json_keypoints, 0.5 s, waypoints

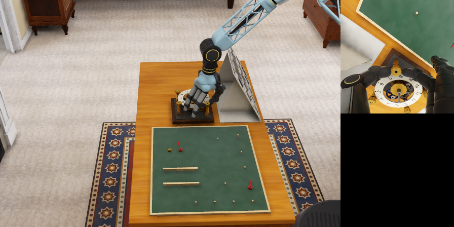R 767 -127 91, 1 1 -100, 69 72 2, 24, tips 0 -27 158, 30 95 177, 0 21 160, -30 95 176. Camera 600 1388 1205, 17 -78 -61, -98 -21 -1
{"arm": {"points": [765.2, -128.7, 211.2, 751.3, -142.9, 90.8, 782.0, -111.1, 91.7], "thumb": [0.0, -26.6, 157.6], "index": [30.3, 94.6, 176.5], "middle": [0.0, 20.9, 160.2], "ring": [-30.3, 94.9, 176.1]}}

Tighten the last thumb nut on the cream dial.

{"arm": {"points": [764.9, -129.0, 211.4, 747.4, -146.8, 90.9, 784.9, -107.8, 91.9], "thumb": [0.0, -28.8, 157.7], "index": [30.3, 122.0, 159.6], "middle": [0.0, 27.2, 160.2], "ring": [-30.3, 121.9, 159.6]}}
